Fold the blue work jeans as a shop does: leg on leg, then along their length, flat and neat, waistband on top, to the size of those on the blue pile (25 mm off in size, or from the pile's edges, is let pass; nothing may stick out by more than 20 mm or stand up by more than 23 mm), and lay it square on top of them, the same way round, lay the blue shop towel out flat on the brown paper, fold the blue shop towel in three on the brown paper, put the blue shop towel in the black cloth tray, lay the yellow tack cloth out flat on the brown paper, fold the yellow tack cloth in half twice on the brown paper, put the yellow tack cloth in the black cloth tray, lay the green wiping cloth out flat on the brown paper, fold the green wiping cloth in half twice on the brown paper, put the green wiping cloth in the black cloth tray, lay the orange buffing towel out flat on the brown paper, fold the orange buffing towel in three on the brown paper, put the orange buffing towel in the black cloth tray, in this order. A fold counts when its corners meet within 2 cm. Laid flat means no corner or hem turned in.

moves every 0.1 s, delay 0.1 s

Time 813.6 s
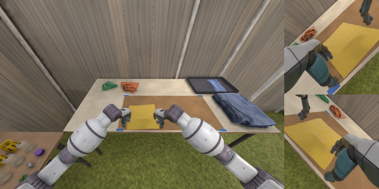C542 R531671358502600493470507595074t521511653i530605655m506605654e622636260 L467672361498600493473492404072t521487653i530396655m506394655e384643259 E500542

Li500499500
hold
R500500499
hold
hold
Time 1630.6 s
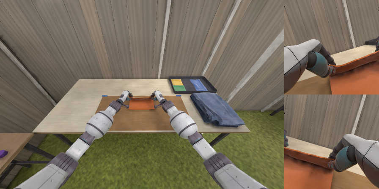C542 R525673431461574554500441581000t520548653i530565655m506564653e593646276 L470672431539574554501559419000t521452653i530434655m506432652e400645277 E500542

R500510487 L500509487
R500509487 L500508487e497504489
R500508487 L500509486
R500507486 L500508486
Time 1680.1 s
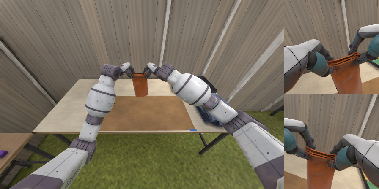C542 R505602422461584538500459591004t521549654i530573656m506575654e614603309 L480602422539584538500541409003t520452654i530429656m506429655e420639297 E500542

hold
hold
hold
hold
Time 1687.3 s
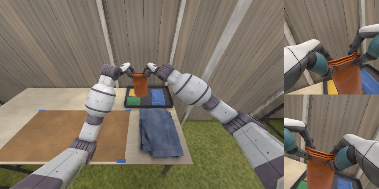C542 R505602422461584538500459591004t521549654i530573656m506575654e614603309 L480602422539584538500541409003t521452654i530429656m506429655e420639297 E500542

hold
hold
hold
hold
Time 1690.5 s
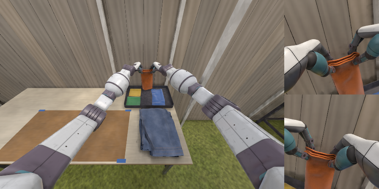C542 R523623479461581544500452588004t521550654i530573656m506575654e592592328 L498623479539581544499548412003t521452654i530429656m506429655e433608327 E500542

R500501504
hold
hold
hold
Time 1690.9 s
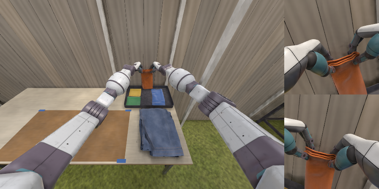C542 R523625482461581545500452587004t521550654i530573656m506575654e588590330 L498624482539581544500548412003t521452654i530429656m506429655e435606329 E500542

hold
hold
hold
hold
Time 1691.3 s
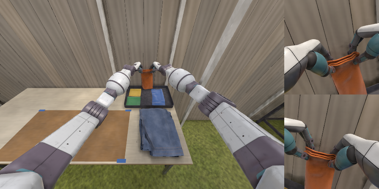C542 R523625482461581545500451587004t521550654i530573656m506575654e588590330 L498625482539581544500548412003t521452654i530429656m506429655e435606329 E500542

hold
hold
hold
hold
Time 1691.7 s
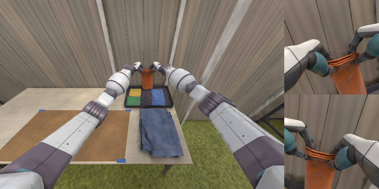C542 R523624482461581545500451587004t521550654i530573656m506575654e588590330 L498624482539581544500548413003t521452654i530429656m506429655e435606329 E500542

hold
R496504498 L495504500
R492509497 L492509499
R493512494 L492512496
R496510492 L495509492
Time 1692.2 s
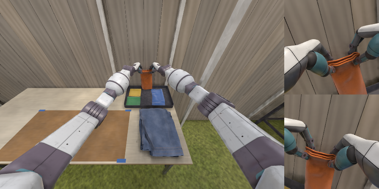C542 R521626482461581545500452587004t521550654i530573656m506575654e587592330 L497626482539581544500548412003t521452654i530429656m506429655e434606329 E500542

R499508489 L498506489
R501506487 L500507487499500500500
R501506486499500500500 L500506486
R500505487e512506493 L500505486499500500500
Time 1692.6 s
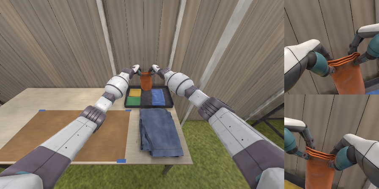C542 R520630477461581545500451587004t521550654i530573656m506575654e590597326 L495630477539581544500548412003t521452654i530429656m506429655e431612325 E500542

R500506486498500500500 L500506487499500500500
R500506486 L500507487
R501505487 L500505487499500500500e492508492
R501506486 L500506486
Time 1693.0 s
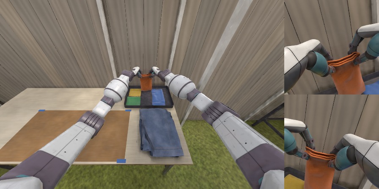C542 R520632471462582543500453588004t521550654i530573656m506575654e594601322 L495632471539581543500547412003t521452654i530429656m506429655e429617320 E500542

R500506486499500501500 L500507486499500500500
R500508487 L500507487
R501508488499500500500 L501506488499500500500
R501507488 L500507488498500500500
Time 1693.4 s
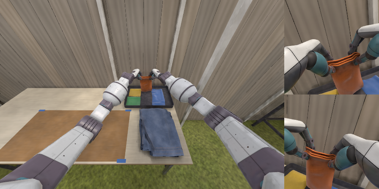C542 R520636465461582543500454589004t521550654i530573656m506575654e597605318 L496635465539582542500546411003t521452654i530429656m506429655e426622316 E500542

R501508487498499500500 L500509487
R501508487 L500508487499500500500
R501507488499500500500 L500507488498500500500
R501509488498500500500 L501508488
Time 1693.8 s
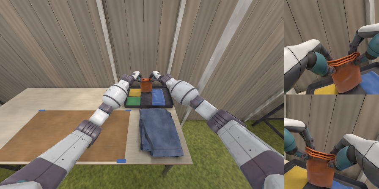C542 R520639459461582541500456590004t521550654i530573656m506575654e600608315 L496639460539583541500544410003t521452654i530429656m506429655e424626312 E500542

R500508488 L500508488
R501508488499500500500 L500508488499501500500
R500510488499500500500 L500510488498501500500
R501509489499500500500 L501510489
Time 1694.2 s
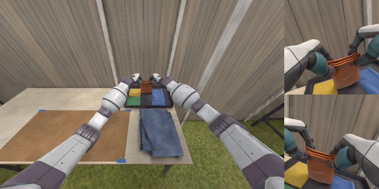C542 R520643454461583539500457590004t521550654i530573656m506575654e603611311 L496642454539583539500543410003t521452654i530429656m506429655e423630308 E500542

R501510489498500500500 L501511489499500500500
R501511490 L500511489498500500500
R500510490 L500509490
R500510489499500500500 L500510490499500500500
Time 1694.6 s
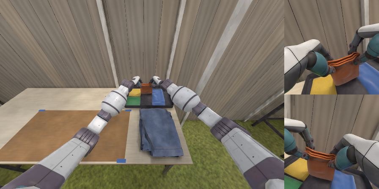C542 R521647449461584538500459591004t521549654i530573656m506575654e604614308 L496647449539584537500541409003t521452654i530429656m506429655e422633305 E500542

R501511489 L501511489
R501509491499500500500 L501509490499500500500
R500506494 L500506494
Re504496501
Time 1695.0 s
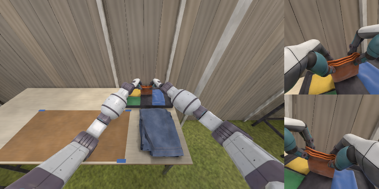C542 R521651445461584537501460592004t521549654i530573656m506575654e606617304 L496651445539585536500540408003t520452654i530429656m506429655e421636301 E500542

hold
hold
hold
hold
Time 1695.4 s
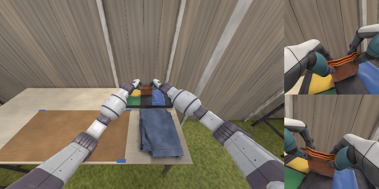C542 R521652444461585537501460592004t521549654i530573656m506575654e606616304 L496652444539585536500539408003t520452654i530429656m506429655e421636300 E500542

hold
L501499499
hold
hold
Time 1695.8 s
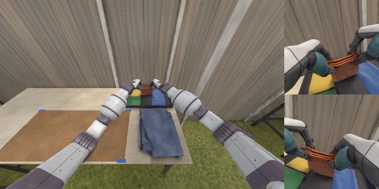C542 R521652444461584537500460592004t521549654i530573656m506575654e606616304 L496651444539585536500539408003t520452654i530429656m506429655e421636300 E500542

L500500500
hold
R500502498499499500500 L500502498
R501506495 L500506495499500500500
R501509493499500500500 L500510493
R500511492 L500511492499500500500
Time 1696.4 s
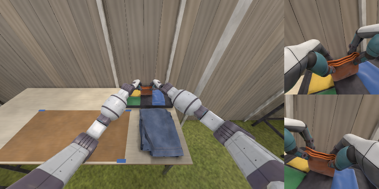C542 R521653443461585536500461592004t521549654i530573656m506575654e607616304 L497653443539585535500539408003t520452654i530429656m506429655e421637300 E500542

R500510492 L500510492e496503494
R501510493499500500500 L500509493499500500500
R500510493 L500510493
R500511492499500500500 L500511493499500500500
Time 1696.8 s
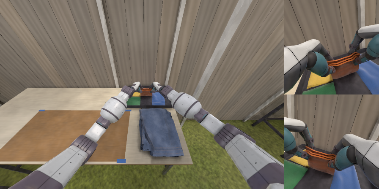C542 R521658440461585535500462593004t521549654i530573656m506575654e608619301 L497657440539585535500538407003t520452654i530429656m506429655e420639297 E500542

R500510492499500500500 L500511493499500500500
R501509493 L501509493
R501511493499500500500 L500510492499500500500
R500511493 L500511492498500500500
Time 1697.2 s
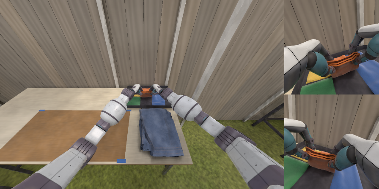C542 R521662437461586534500463593004t521549654i530573656m506575654e608621299 L497662437539586534500537407003t520452654i530429656m506429655e420641294 E500542

R500509493499500500500 L500510493
R500510493498500500500 L501510493499500500500
R500511493 L501511493499500500500
R501511493499500499500 L500510494499500500500
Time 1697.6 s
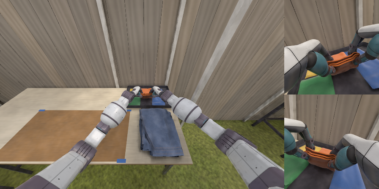C542 R521667433461586532500465594004t521549654i530573656m506574654e608623296 L497667433539586532500535406003t520452654i530429656m506429654e420643291 E500542

R501510493499500500500 L500510494498500500500m500504498
R500510493499500500500 L500510493
R500511493500500500500 L501511492501500500500
R500511492503500500500 L500511491504500500500
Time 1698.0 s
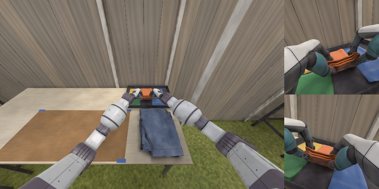C542 R521671430461587531500467594004t521549654i530573656m506574654e608625294 L497671430539587530500533406003t520452654i530429656m506429654e420644289 E500542

R500509490506500500500 L500509490506500500500
R500509489507500500500 L500509490507500500500
R500507492506500500500 L501507492505500500500
R500504496
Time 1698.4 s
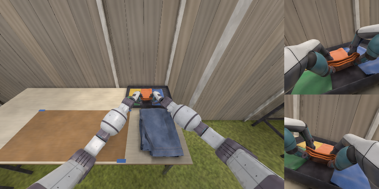C542 R521676426461584537500460592004t521549654i530573656m506575654e607632287 L497675426539584537500540408003t520452654i530429656m506429654e420649282 E500542

L500501500
hold
L500502499500500500500
hold
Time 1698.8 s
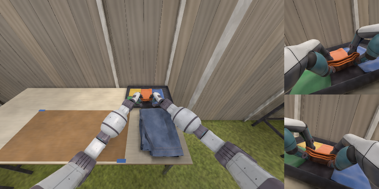C542 R521677426461583539500458591004t521550654i530573656m506575654e606634285 L497676426539584538500542409003t520452654i530429656m506429654e421650280 E500542

hold
hold
hold
Rt502514494i499486495m500498499 Lt502485495i500512496m500503499
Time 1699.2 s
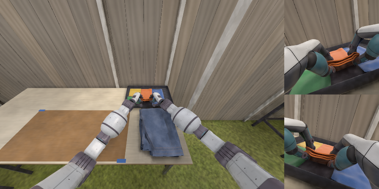C542 R521677426461583539500458591004t521550654i530573656m506575654e606634285 L497676425539584539500542409003t520452654i530429656m506429654e421650280 E500542

Rt501502498i500496498m500502500 Lt502497497i500503497m500497499
Rt500489499i500506499m500506501 Lt501510499i500493499m500492500
Rt500487500i500509499m500507501 Lt501513500i500490499m500491500
Rt500486500i500509499 Lt501514500i500490499m500492500
